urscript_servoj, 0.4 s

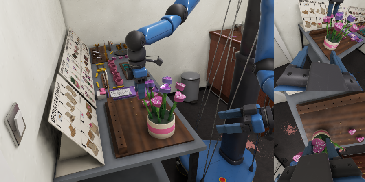R joints -31 60 29 1 -91 38, 630 116 235, -3 -1 -100, -13 -99 1, 42. L joints 57 4 91 70 -103 -90, 438 391 205, 66 -66 -36, -71 -71 0, 73. Torso joints 839. Base. Camera 899 829 660, -30 -83 -48, -93 37 -6
servoj([-0.5390, 1.0440, 0.5058, 0.0106, -1.5812, 0.6718]) # right
rq_move(142) # right
servoj([0.9924, 0.0779, 1.5808, 1.2139, -1.7921, -1.5653]) # left
rq_move(58) # left
set_torso([0.839])
set_base([0.000, 0.000, 0.0000])

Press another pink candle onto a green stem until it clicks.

servoj([-0.5356, 1.0572, 0.4876, 0.0159, -1.5799, 0.6694]) # right
rq_move(169) # right
set_base([0.000, 0.000, -0.0002])
